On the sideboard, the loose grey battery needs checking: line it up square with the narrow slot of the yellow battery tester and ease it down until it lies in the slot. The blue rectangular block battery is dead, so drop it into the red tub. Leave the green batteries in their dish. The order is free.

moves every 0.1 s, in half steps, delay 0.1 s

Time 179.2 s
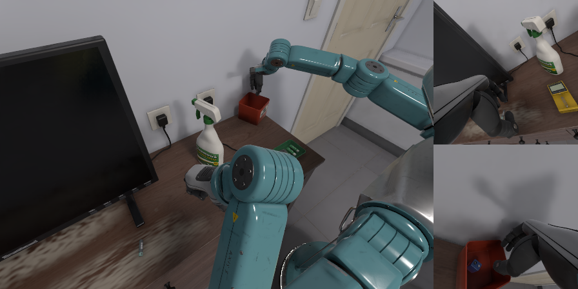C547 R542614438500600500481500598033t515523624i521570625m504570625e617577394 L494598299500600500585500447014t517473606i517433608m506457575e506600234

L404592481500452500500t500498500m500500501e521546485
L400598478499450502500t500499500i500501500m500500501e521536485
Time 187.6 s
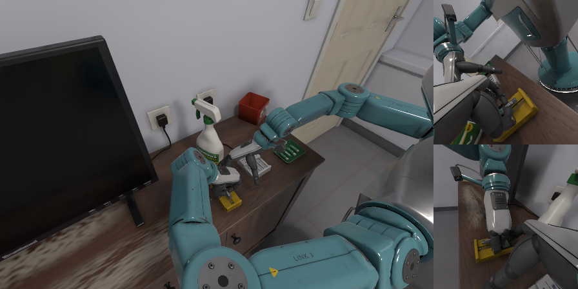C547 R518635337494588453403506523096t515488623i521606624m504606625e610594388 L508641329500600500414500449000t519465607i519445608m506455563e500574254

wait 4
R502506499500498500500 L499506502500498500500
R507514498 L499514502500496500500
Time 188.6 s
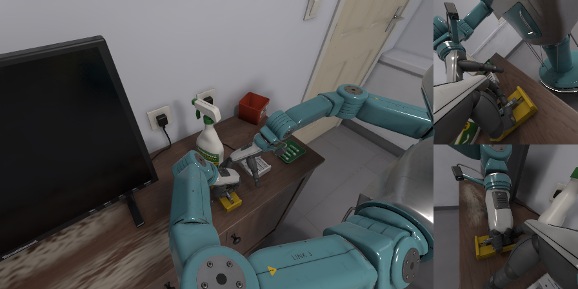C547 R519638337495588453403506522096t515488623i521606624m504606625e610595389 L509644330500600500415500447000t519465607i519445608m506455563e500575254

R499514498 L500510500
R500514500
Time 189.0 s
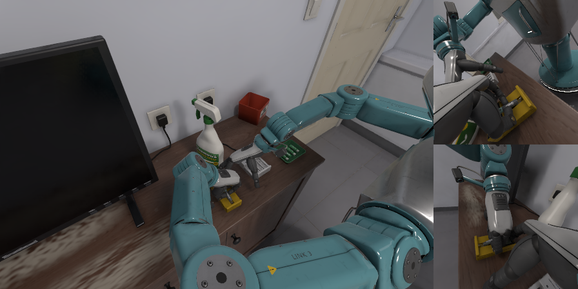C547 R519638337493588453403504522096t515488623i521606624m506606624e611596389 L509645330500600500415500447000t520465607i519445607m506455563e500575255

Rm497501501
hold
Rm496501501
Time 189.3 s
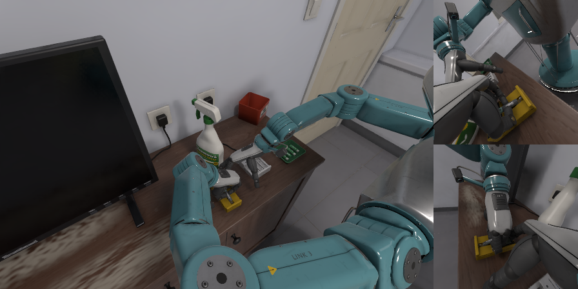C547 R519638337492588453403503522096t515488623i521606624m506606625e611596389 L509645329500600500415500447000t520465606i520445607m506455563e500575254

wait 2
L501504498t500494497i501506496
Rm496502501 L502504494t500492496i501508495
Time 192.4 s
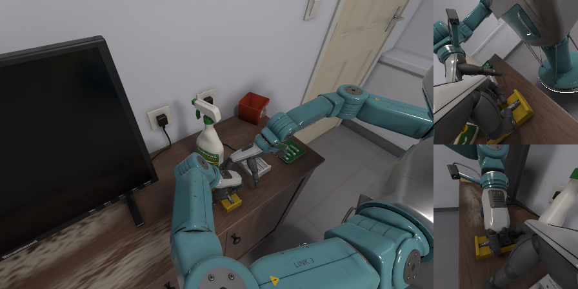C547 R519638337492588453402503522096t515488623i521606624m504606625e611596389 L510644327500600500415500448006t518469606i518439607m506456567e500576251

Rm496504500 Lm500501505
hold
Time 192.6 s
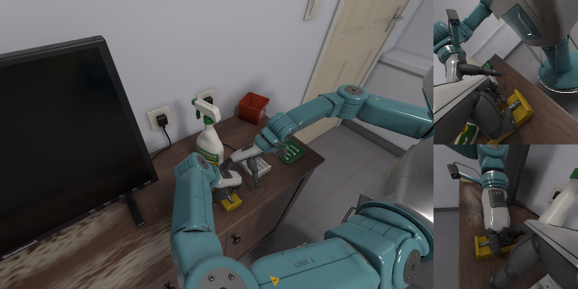C547 R519638337492588453402503522096t515488623i521606624m504606625e611596389 L510643328500600500415500448007t518469606i518438607m506456570e500576252

Lm500500502
hold
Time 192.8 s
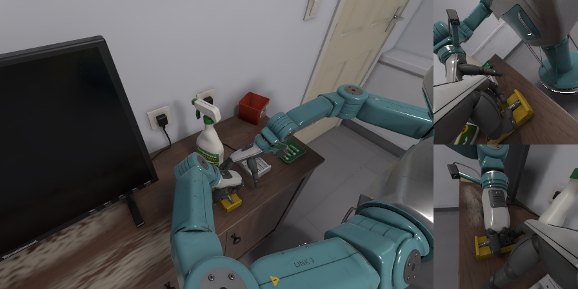C547 R519638337492588453402503522096t515488623i521606624m504606625e611596389 L510643328500600500415500447006t518468606i518438607m506457573e500576252

L498502501
hold
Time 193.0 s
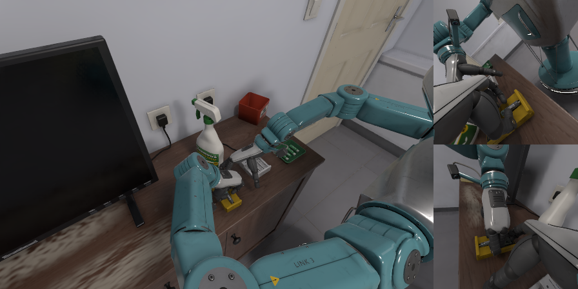C547 R519638337492588453402503522096t515488623i521606624m504606625e611596389 L510643328500600500415500447006t518468606i518438607m506456574e500576252

L498502501
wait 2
L497502503t500495500i500504501
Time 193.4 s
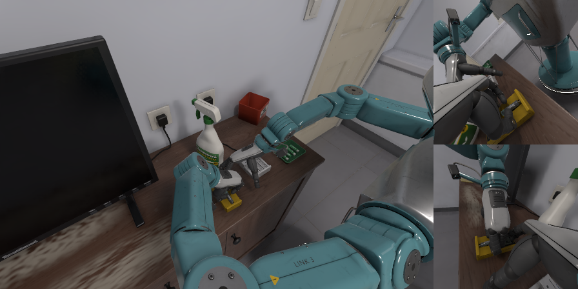C547 R519638337492588453402503522096t515488623i521606624m504606625e611596389 L510644328500600500415500447006t518468606i518438607m506456574e500576252

hold
L495504505i500505500
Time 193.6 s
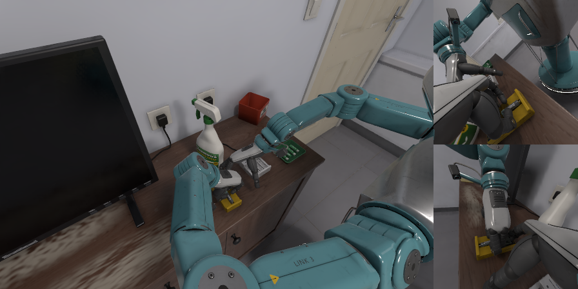C547 R519638337492588453402503522096t515488623i521606624m504606625e611596389 L510644328500600500415500447003t518466607i518440608m506456574e500576252

L495506503t500498500i501505500
L497510503i501505500
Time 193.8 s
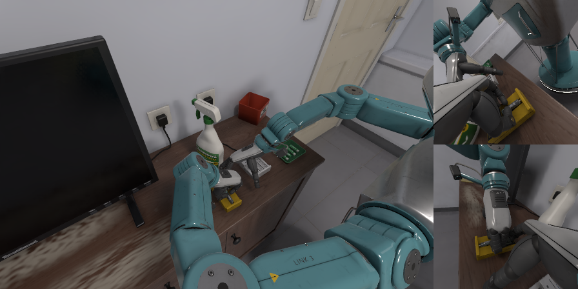C547 R519638337492588453402503522096t515488623i521606624m504606625e611596389 L509644328500600500415500447000t518464607i518443608m506456574e500576252

L498514501t500499500i501505500
L498514499t500501499i500502499
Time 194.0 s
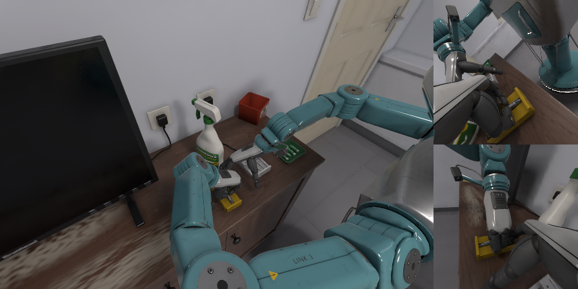C547 R519638337492588453402503522096t515488623i521606624m504607625e611596389 L509645329500600500415500447000t518464607i519445609m506456574e500576253

L499512498t500499498i500503498m500500499
Lt500498498m500500497
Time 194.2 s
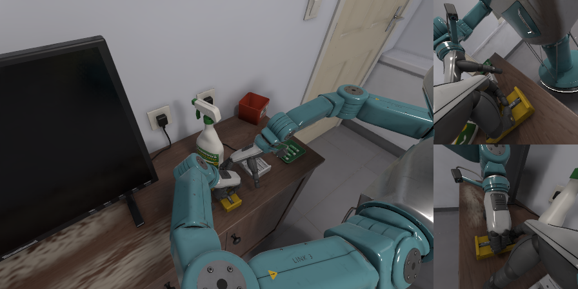C547 R519638337492588453402503522096t515488623i521606624m504607625e611596389 L509645329500600500415500447000t518464606i519446608m506456574e500576253

hold
Lm500500497
Lm500500497
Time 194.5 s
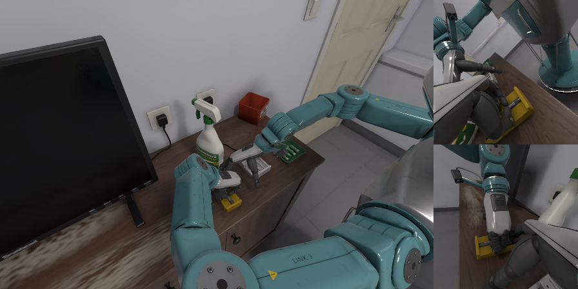C547 R519638337492588453402503522096t515488623i521606624m504607625e611596389 L509646329500600500415500447000t517464605i519446607m507456571e500576253

hold
R499512502 L498504499t500499500i500501500m500500499
R499510502 L498496499t499500500i500501500m500500502
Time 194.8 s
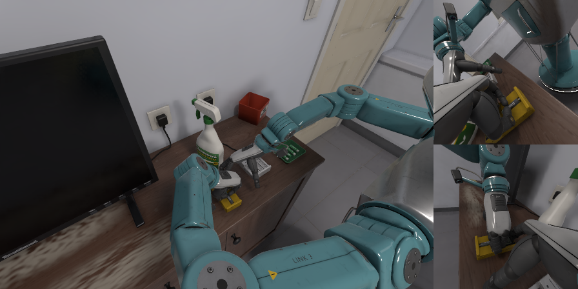C547 R519638337492588453402503522096t515488623i521606624m504607625e611596389 L509646329500600500415500447000t517464605i519446607m507456569e500576253

R499500502 L499480498t500501500i500499500
R500488500 L497460497t500504500i499495500
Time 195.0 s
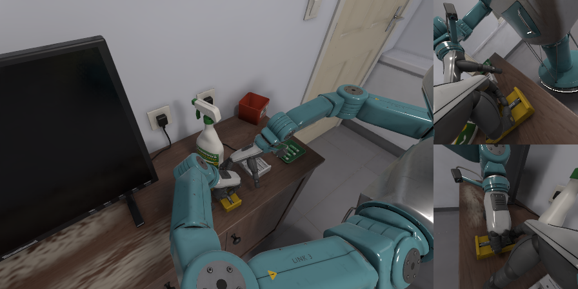C547 R519638337493588453402504522096t515488623i521606624m504608625e611596389 L509645328500600500415500447000t517464605i519447607m507456570e500576253

R503470503m497500501 L486448492t500509501i498489500m500500502
R510452509m501498500 L470444482t499512501i498484500m500500502
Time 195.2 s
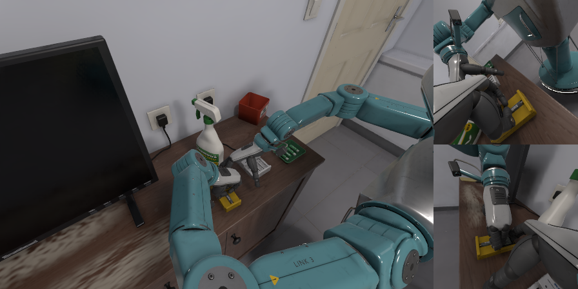C547 R519636337494588453403505522096t515488623i521606624m500610625e610595389 L509640328500600500415500448001t517466605i519444607m507456571e500576252

R526450521m503497500 L459446475t499514502i498483500
R543456534m504497500 L454450471t497515507i497482505m500500502
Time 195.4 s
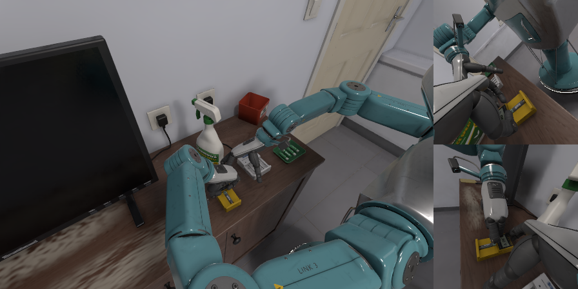C547 R520631338494588453403506522096t515488623i521606624m501609625e611593389 L505634326500600500415500447014t517474606i517433607m507456572e501575250

R552460540e548458546 L459458475t498516514i498482514
R552462540m501499500e549454542 L466468481t499516516i499485515
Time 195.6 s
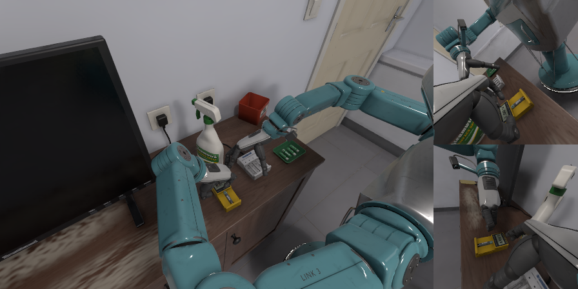C547 R525626342494588453403506522096t515488623i521606624m504607625e615590394 L500629323500600500415500447029t515483610i515422611m507456573e502576248

R544468536 L476480488t500510510i500492510
R536476530
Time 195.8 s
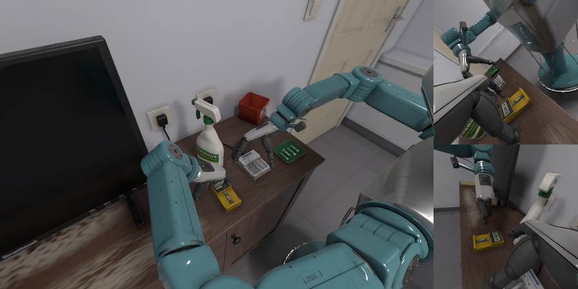C547 R530622346494588453403505522096t515488623i521606624m504607625e620585398 L497626321500600500415500447045t515494622i515411622m507456574e502576247

R522486518
R511494507
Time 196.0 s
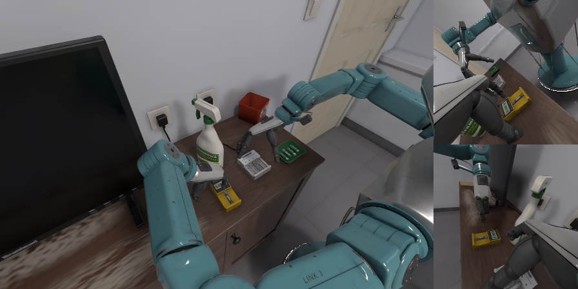C547 R534620349494588453403506522096t515488623i521606624m504606625e624583401 L496625321500600500415500447047t515496623i515410624m507456574e502576247

hold
hold
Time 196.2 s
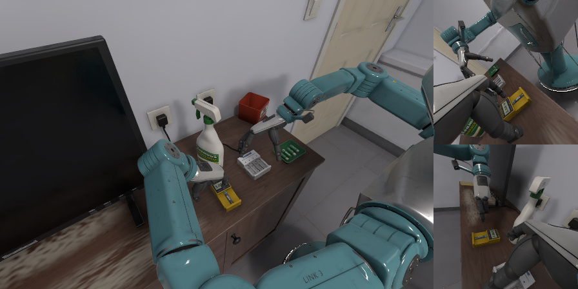C547 R535620350495588453403506522096t515488623i521606624m504606625e625583402 L496625321500600500415500447047t515496623i515411624m507456574e502575247

L500500500
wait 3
L501500498
hold
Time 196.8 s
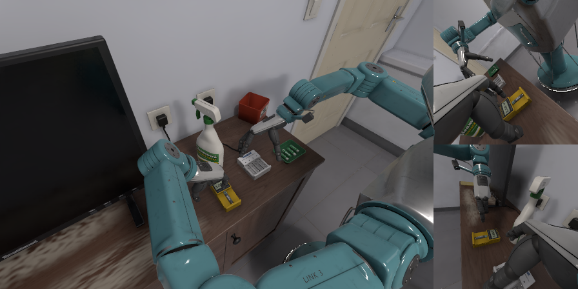C547 R535620350495588453403506522096t515488623i521606624m504606625e625583402 L496625321500600500415500447047t515496623i515411624m507456574e502575247

hold
hold
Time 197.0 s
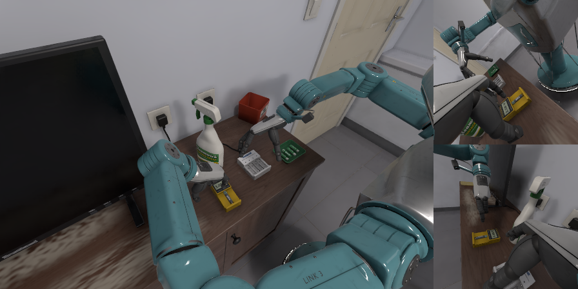C547 R535620350495588453403506522096t515488623i521606624m504606625e625583402 L496625320500600500415500447047t515496623i515411624m507456574e502576247

hold
hold
